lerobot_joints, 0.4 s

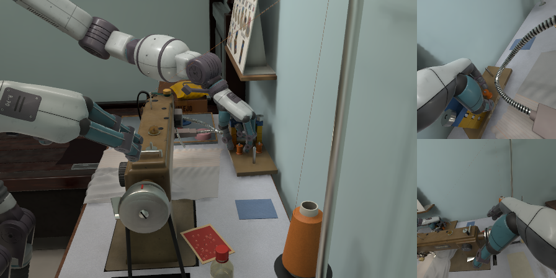R joints 11 31 32 112 71 -84 21, 552 -452 305, 12 70 -71, 98 -18 0, 119, tips 21 -14 152, 30 130 154, 6 130 155. L joints 53 27 -56 75 45 -45 7, 806 80 41, 7 -4 -100, -85 51 -8, 19, tips 21 -29 153, 23 -83 155, 9 -53 90. Torso joints 556. Base. Camera 751 -984 547, -3 91 -41, 100 3 -2
{"right_j1.pos": 11.0, "right_j2.pos": 31.5, "right_j3.pos": 32.0, "right_j4.pos": 111.8, "right_j5.pos": 71.2, "right_j6.pos": -84.2, "right_j7.pos": 21.1, "right_grip.pos": 100, "right_thumb_x.pos": 21.4, "right_thumb_y.pos": -13.6, "right_thumb_z.pos": 151.9, "right_index_x.pos": 29.9, "right_index_y.pos": 129.6, "right_index_z.pos": 153.6, "right_middle_x.pos": 5.8, "right_middle_y.pos": 130.3, "right_middle_z.pos": 154.5, "left_j1.pos": 53.3, "left_j2.pos": 27.2, "left_j3.pos": -55.9, "left_j4.pos": 74.6, "left_j5.pos": 44.6, "left_j6.pos": -45.1, "left_j7.pos": 7.1, "left_grip.pos": 16, "left_thumb_x.pos": 21.4, "left_thumb_y.pos": -28.8, "left_thumb_z.pos": 153.2, "left_index_x.pos": 23.0, "left_index_y.pos": -83.4, "left_index_z.pos": 154.7, "left_middle_x.pos": 8.7, "left_middle_y.pos": -53.4, "left_middle_z.pos": 89.7, "t1.pos": 556.3, "forward.pos": 0.0, "left.pos": 0.0, "turn_left.pos": 0.0}

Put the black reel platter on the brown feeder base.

{"right_j1.pos": 11.0, "right_j2.pos": 31.4, "right_j3.pos": 32.0, "right_j4.pos": 111.9, "right_j5.pos": 71.1, "right_j6.pos": -84.3, "right_j7.pos": 21.2, "right_grip.pos": 100, "right_thumb_x.pos": 21.3, "right_thumb_y.pos": -13.4, "right_thumb_z.pos": 152.0, "right_index_x.pos": 30.0, "right_index_y.pos": 129.5, "right_index_z.pos": 153.6, "right_middle_x.pos": 5.7, "right_middle_y.pos": 130.2, "right_middle_z.pos": 154.5, "left_j1.pos": 51.8, "left_j2.pos": 31.8, "left_j3.pos": -54.3, "left_j4.pos": 85.6, "left_j5.pos": 42.5, "left_j6.pos": -50.3, "left_j7.pos": 12.1, "left_grip.pos": 14, "left_thumb_x.pos": 21.4, "left_thumb_y.pos": -32.3, "left_thumb_z.pos": 153.4, "left_index_x.pos": 23.0, "left_index_y.pos": -83.0, "left_index_z.pos": 154.7, "left_middle_x.pos": 8.8, "left_middle_y.pos": -54.4, "left_middle_z.pos": 92.9, "t1.pos": 556.5, "forward.pos": 0.2, "left.pos": -0.1, "turn_left.pos": 0.0}
